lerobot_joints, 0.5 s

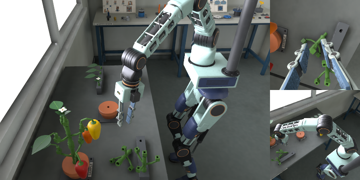R joints -53 42 -11 81 4 51 101, 475 419 193, 14 2 -99, -84 -52 -13, 31. Torso joints 410. Base. Camera 473 1094 821, -5 -82 -58, -100 6 0
{"j1.pos": -52.8, "j2.pos": 42.4, "j3.pos": -11.4, "j4.pos": 80.6, "j5.pos": 3.7, "j6.pos": 51.2, "j7.pos": 101.2, "grip.pos": 22, "t1.pos": 409.8, "forward.pos": 0.0, "left.pos": 0.0, "turn_left.pos": 0.0}

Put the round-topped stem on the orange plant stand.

{"j1.pos": -60.0, "j2.pos": 47.7, "j3.pos": -18.5, "j4.pos": 76.9, "j5.pos": 8.0, "j6.pos": 48.4, "j7.pos": 127.3, "grip.pos": 22, "t1.pos": 409.8, "forward.pos": 0.0, "left.pos": 0.2, "turn_left.pos": 0.0}
